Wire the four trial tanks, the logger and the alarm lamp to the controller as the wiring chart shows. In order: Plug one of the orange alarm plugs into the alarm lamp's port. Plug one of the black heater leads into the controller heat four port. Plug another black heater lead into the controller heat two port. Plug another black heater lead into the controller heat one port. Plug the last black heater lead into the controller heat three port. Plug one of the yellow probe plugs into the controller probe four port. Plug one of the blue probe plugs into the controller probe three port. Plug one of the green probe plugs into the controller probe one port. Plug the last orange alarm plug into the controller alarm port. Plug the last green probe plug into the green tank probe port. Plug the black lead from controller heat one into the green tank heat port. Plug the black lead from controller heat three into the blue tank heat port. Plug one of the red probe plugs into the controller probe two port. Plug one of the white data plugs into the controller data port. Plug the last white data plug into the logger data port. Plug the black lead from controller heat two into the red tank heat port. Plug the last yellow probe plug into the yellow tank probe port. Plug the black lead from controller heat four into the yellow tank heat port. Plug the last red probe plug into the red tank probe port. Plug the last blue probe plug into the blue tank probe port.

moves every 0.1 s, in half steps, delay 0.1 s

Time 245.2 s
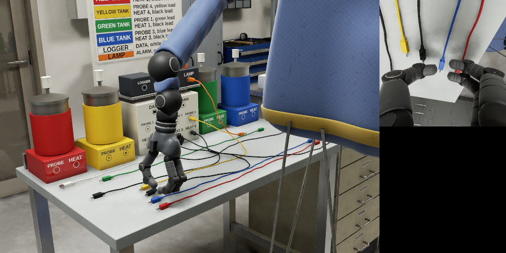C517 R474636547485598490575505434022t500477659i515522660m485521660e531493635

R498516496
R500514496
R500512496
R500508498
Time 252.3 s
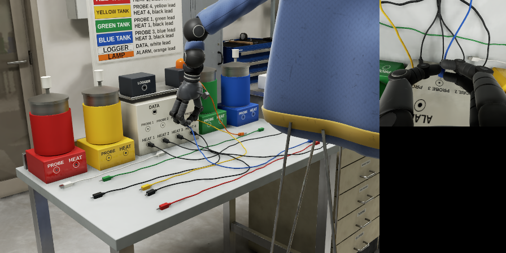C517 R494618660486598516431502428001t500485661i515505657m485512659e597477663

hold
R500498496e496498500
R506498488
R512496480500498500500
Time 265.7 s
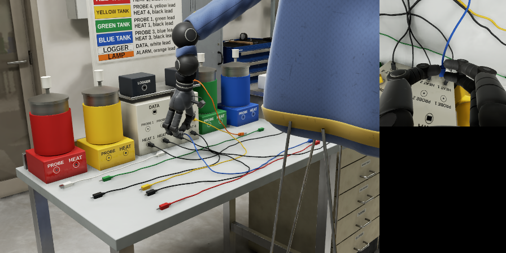C517 R489619633486597519442508419004t500485659i515511659m485513660e584481660

R529490561506514500500e538494507
R523490558506514502500
R513490550504514502500
R511498542504512500500
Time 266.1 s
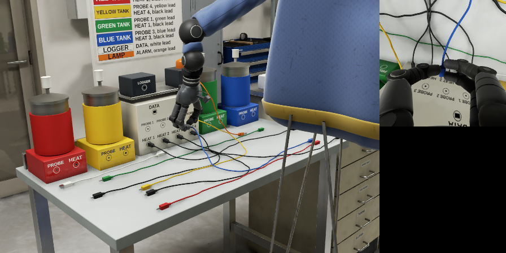C517 R495617648488596524434510425004t500485659i515511659m485513660e592479662

R503498538504508500500e504500500
R499502532
R496504522
R496504516
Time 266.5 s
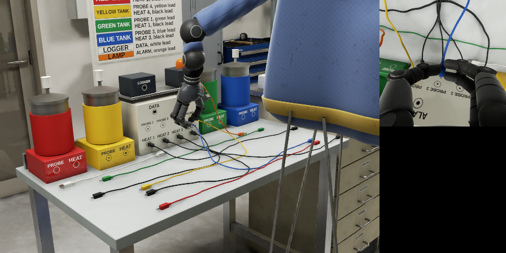C517 R496617656489596526430511430004t500485659i515511659m485513660e594479662

R494500512
R494500506
R496500500
hold
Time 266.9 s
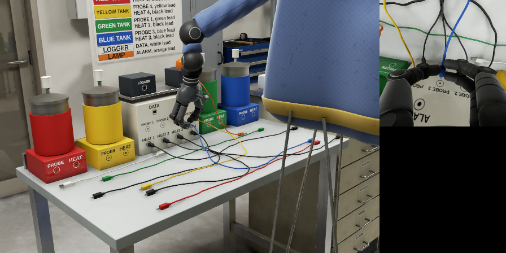C517 R495619660489596526430511430004t500485659i515511659m485513660e594480662

hold
hold
R498496500
R496496502
R494496504
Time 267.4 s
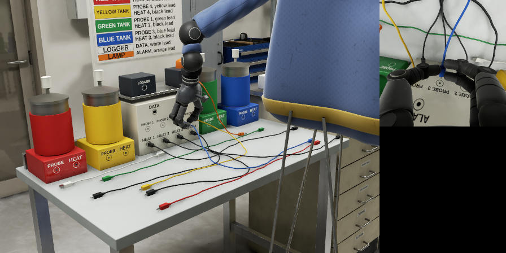C517 R494619660489596526430511430004t500485659i515511659m485513660e593480662

R492496506500502500500
R490494508
R492494506
R494496504
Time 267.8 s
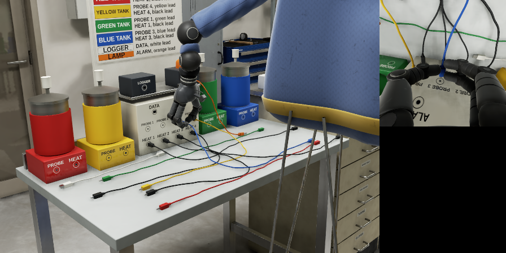C517 R493619662489596526429511430004t500485659i515511659m485513660e592481662

R496498504500502502500
R496498504
R496496504
R494496502
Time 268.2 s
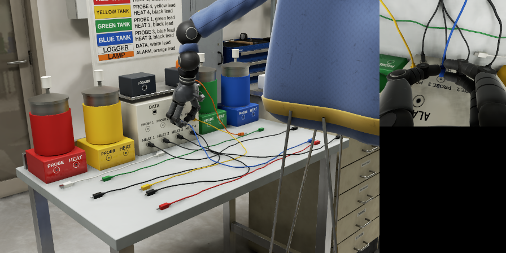C517 R491619663489596526428510431004t500485659i515511659m485513660e592481662

R494496502
R496496502
R496496500
hold
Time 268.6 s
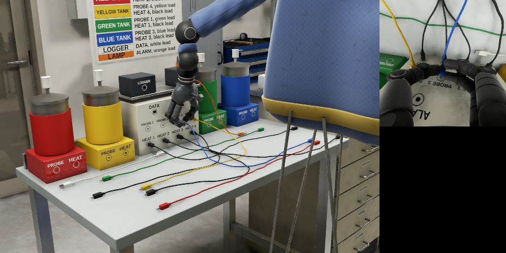C517 R490619665489596526428510431004t500485659i515511659m485513661e592481662

hold
hold
Rt500511494i500492496m500490495
Rt500514491i500490494m500488493
Ri500489494
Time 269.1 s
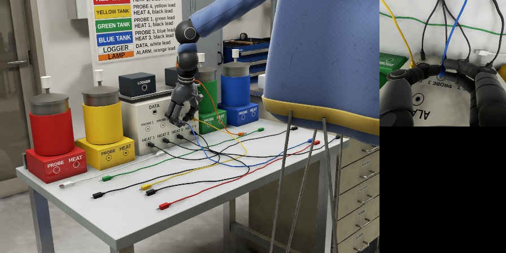C517 R490619665489596526428510431004t500485659i515511659m485513661e591481662

R498496500t500515491
R496496502m500487493
hold
R496498500
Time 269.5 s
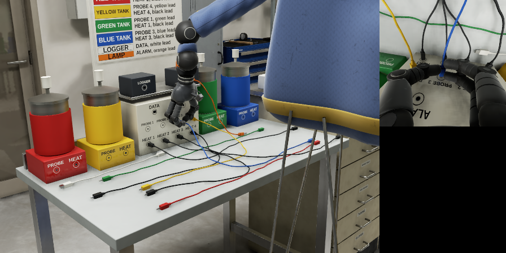C517 R490619665489596526428510431004t500485659i515511659m485513661e591481662

R496498502
R494496502
R494496502
R494496504
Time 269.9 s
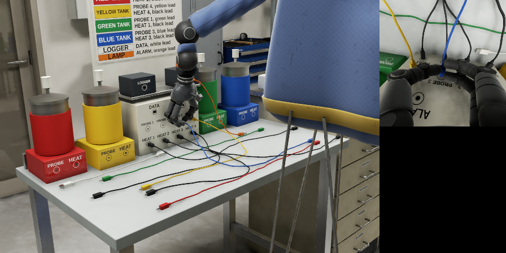C517 R490619665489596526428510431004t500485659i515511660m485513661e591481662

R492494504
R492494504
R492496506
hold
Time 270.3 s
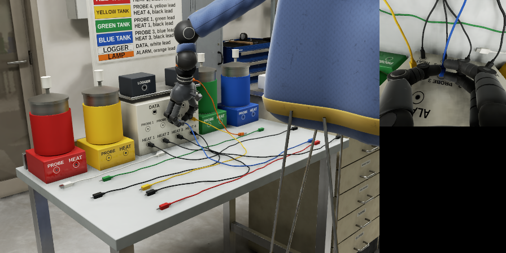C517 R489619666489596526428510431004t500485659i515511660m485513661e591481662

R494496502
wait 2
R496494500t500512493i500491495m500489494
R498494500t500509495i500493497m500492496
Rt500507496i500495498m500493497
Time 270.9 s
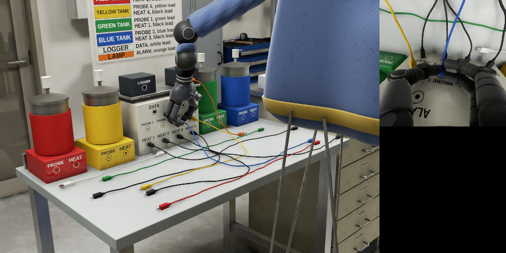C517 R489619666489596526428510431004t500485659i515511660m485513661e590481661

R500496498t500506497i500496498m500494497
Rt500505497m500495497
Rt500504498i500497499m500496498
hold
Rt500503498i500498499
R500496496
R502496496m500497498
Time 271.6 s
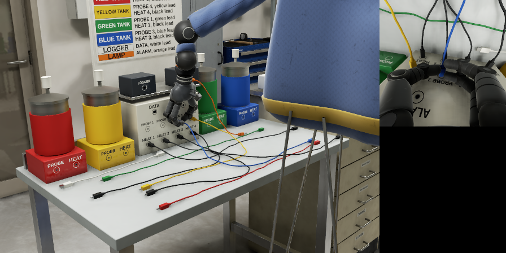C517 R489619666489596526428510431004t500485659i515511660m485513661e591481662

R502496494
R504496494
hold
Rt500503499
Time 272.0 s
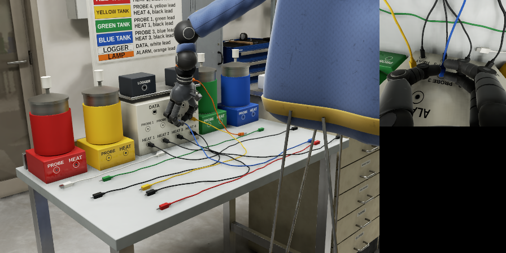C517 R489619666489596526428510431004t500485659i515511660m485513661e591481662

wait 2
Rt500501499i500500499m500498499
Rt500498499i500504500m500502499
Rt500493500i500509500m500507499
Rt500492500i500510500m500508499
R500496496
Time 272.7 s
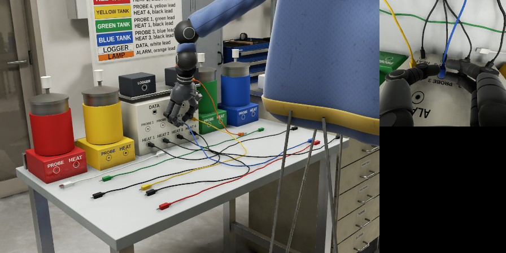C517 R489619666489596526428510431013t500481659i515516660m485517660e591481662

hold
hold
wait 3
R500494498
R500488496
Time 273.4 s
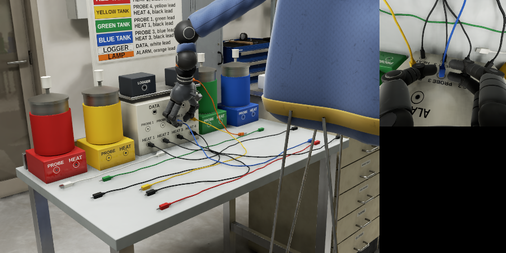C517 R489619666489596526428510431022t500477659i515522660m485522660e591481662

R504482494e498490500
R508478490
R510472484
R512468480
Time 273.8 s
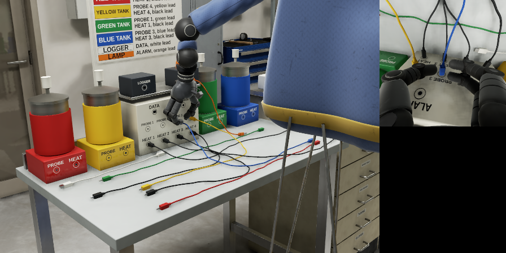C517 R490616665489596526428510431022t500477659i515522660m485522660e592479662

R511470464500494498500
R505468444500482498500
R494466424498474496500
R484466408498472496500e478482496
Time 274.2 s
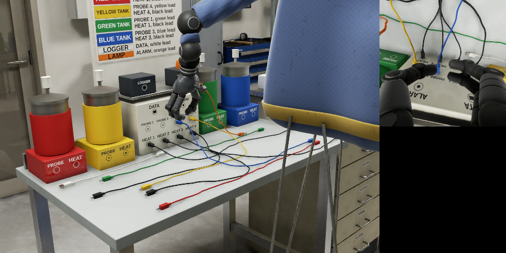C517 R492609656487596525435511425022t500477659i515522660m485522660e594476662

R472474409498472498500
R462488423498470498500
R461502437498468496500e460504493
R459502447498468498500
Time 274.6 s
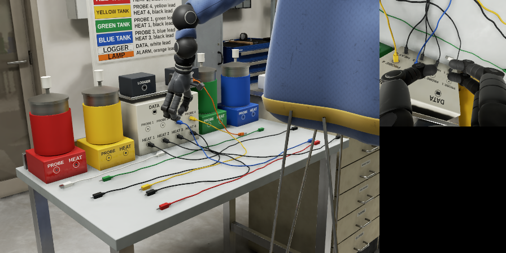C517 R485605638484597521453511412022t500477659i515522660m485522660e588473661

R459502449498468498500
R461506449498466498500e466508491
R457502449498466500500
R459508449496466498500
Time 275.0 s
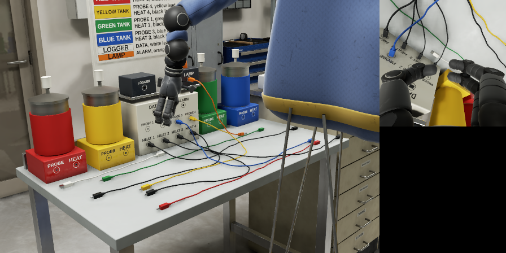C517 R476607627481597515477511403022t500477659i515522660m485522660e578473659

R457508451496466498500e458506489
R457514453498466498500
R455512453498468498500
R457512451498468498500
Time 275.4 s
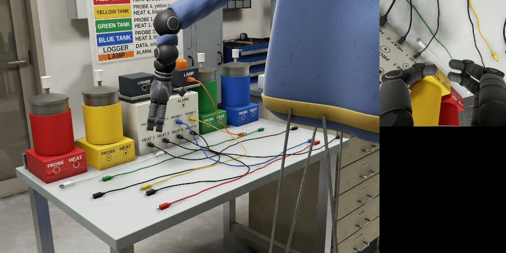C517 R467610617480598508502509400022t500477659i515522660m485522660e569474656

R457510453498466500500e456506483
R457512453498466500500
R453510455498466498500
R449508455498468498500
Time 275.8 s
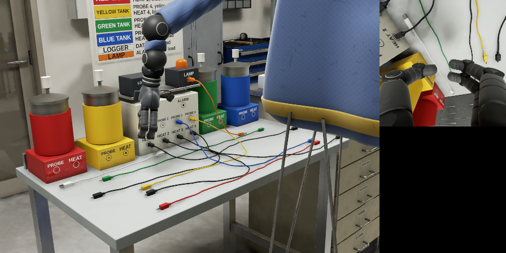C517 R457613607481598502527507404022t500477659i515522660m485522660e558476652

R445514453498468498500
R439516451498468500500e435512467
R431520449498470500500
R423524452498470498500
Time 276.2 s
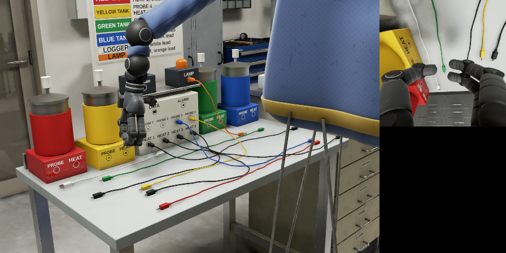C517 R444617597482598496549505413022t500477659i515522660m485522660e545477645

R429530459498470498500
R443532471498472500500
R466534483500476500500
R488538492500480500500
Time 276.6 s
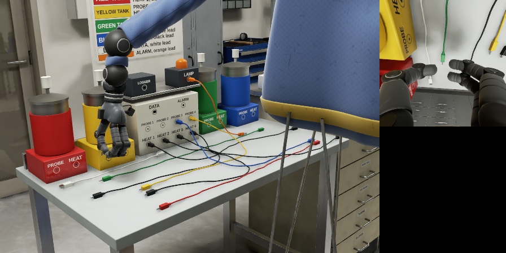C517 R430624590486599490567502426022t500477659i515522660m485522660e530482635

R498534498500486502500e488520488
R502532500500490502500
R502526498500494500500
R504520494500496500500
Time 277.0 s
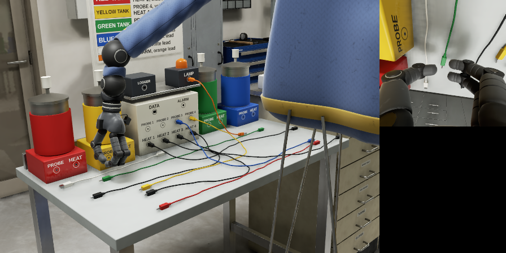C517 R429632589487598489574502433022t500477659i515522660m485522660e526486632

R500508496
hold
R500498498500500500500
hold
hold
